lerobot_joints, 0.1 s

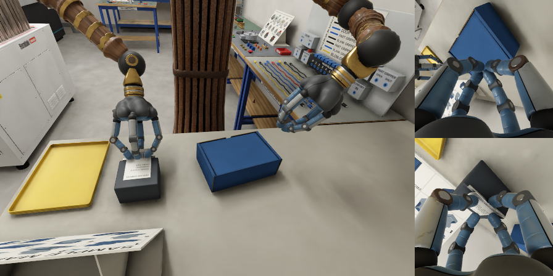R joints 49 88 -132 110 18 -46 10, 738 -268 93, 64 4 -77, -7 100 0, 34, tips 0 -28 177, 25 0 176, 0 26 176, -25 0 176. L joints 50 68 -89 84 98 -75 -47, 729 191 190, -7 -53 -85, -27 83 -49, 10, tips 0 18 177, 14 2 176, 2 -12 177, -8 2 177. Torso joints 502. Base. Camera 1204 -124 549, -76 12 -64, 11 99 6
{"right_j1.pos": 49.1, "right_j2.pos": 88.2, "right_j3.pos": -131.8, "right_j4.pos": 109.6, "right_j5.pos": 17.6, "right_j6.pos": -45.9, "right_j7.pos": 10.4, "right_grip.pos": 17, "right_thumb_x.pos": 0.0, "right_thumb_y.pos": -27.7, "right_thumb_z.pos": 176.6, "right_index_x.pos": 24.9, "right_index_y.pos": 0.1, "right_index_z.pos": 175.7, "right_middle_x.pos": -0.2, "right_middle_y.pos": 25.5, "right_middle_z.pos": 175.9, "right_ring_x.pos": -25.2, "right_ring_y.pos": 0.2, "right_ring_z.pos": 175.9, "left_j1.pos": 50.4, "left_j2.pos": 68.4, "left_j3.pos": -88.7, "left_j4.pos": 83.9, "left_j5.pos": 97.9, "left_j6.pos": -75.4, "left_j7.pos": -46.5, "left_grip.pos": 5, "left_thumb_x.pos": 0.0, "left_thumb_y.pos": 18.3, "left_thumb_z.pos": 177.1, "left_index_x.pos": 13.8, "left_index_y.pos": 2.1, "left_index_z.pos": 176.3, "left_middle_x.pos": 2.4, "left_middle_y.pos": -11.7, "left_middle_z.pos": 176.9, "left_ring_x.pos": -8.2, "left_ring_y.pos": 2.3, "left_ring_z.pos": 176.7, "t1.pos": 501.6, "forward.pos": 0.0, "left.pos": 0.0, "turn_left.pos": 0.0}

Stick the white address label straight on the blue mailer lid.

{"right_j1.pos": 49.4, "right_j2.pos": 88.2, "right_j3.pos": -131.8, "right_j4.pos": 109.9, "right_j5.pos": 17.4, "right_j6.pos": -46.1, "right_j7.pos": 10.4, "right_grip.pos": 13, "right_thumb_x.pos": 0.0, "right_thumb_y.pos": -20.7, "right_thumb_z.pos": 178.6, "right_index_x.pos": 19.9, "right_index_y.pos": 0.1, "right_index_z.pos": 178.7, "right_middle_x.pos": -0.2, "right_middle_y.pos": 19.5, "right_middle_z.pos": 178.9, "right_ring_x.pos": -19.2, "right_ring_y.pos": 0.2, "right_ring_z.pos": 178.9, "left_j1.pos": 50.4, "left_j2.pos": 68.4, "left_j3.pos": -88.7, "left_j4.pos": 83.9, "left_j5.pos": 97.9, "left_j6.pos": -75.4, "left_j7.pos": -46.5, "left_grip.pos": 0, "left_thumb_x.pos": 0.0, "left_thumb_y.pos": 8.3, "left_thumb_z.pos": 172.1, "left_index_x.pos": 0.9, "left_index_y.pos": 1.1, "left_index_z.pos": 168.3, "left_middle_x.pos": 1.4, "left_middle_y.pos": 3.3, "left_middle_z.pos": 167.9, "left_ring_x.pos": 4.8, "left_ring_y.pos": 2.3, "left_ring_z.pos": 167.7, "t1.pos": 501.6, "forward.pos": 0.0, "left.pos": 0.0, "turn_left.pos": 0.0}
